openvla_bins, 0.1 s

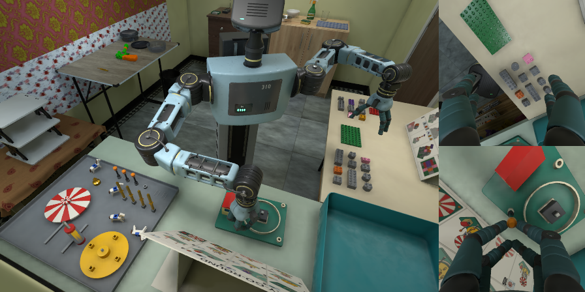R 78 249 751, 1 71 70, 88 -34 33, 10, tips 18 -13 131, 19 13 132, -19 6 131, -19 -6 130. L 637 -102 983, -1 73 68, 54 58 -61, 112, tips 19 66 131, 19 -66 131, -19 -66 131, -19 66 131. Base. Camera 1575, 1 -73 -69

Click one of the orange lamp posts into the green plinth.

127 128 128 128 128 128 0 128 128 128 128 128 128 128 128 128 128 128 128 128 128 128 128 128 128 255 128 128 128 128 128 128 128 128 128 128 128 128 128 128 128
